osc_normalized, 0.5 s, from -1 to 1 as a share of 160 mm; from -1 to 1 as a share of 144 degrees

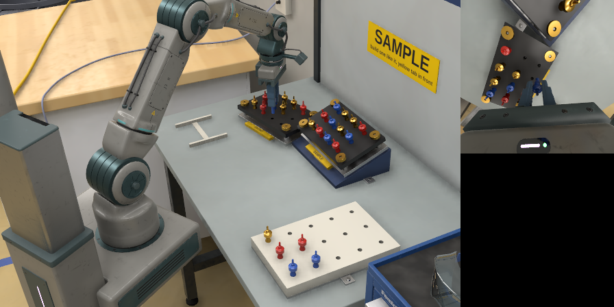R 625 -40 914, -1 0 -100, -96 -27 1, 17. Base. Camera -668 -939 1782, 64 53 -55, 60 -80 -7

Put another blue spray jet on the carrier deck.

[0.060, 0.069, -0.050, -0.002, -0.001, 0.002, 1.00, 0.000, 0.000, 0.000]
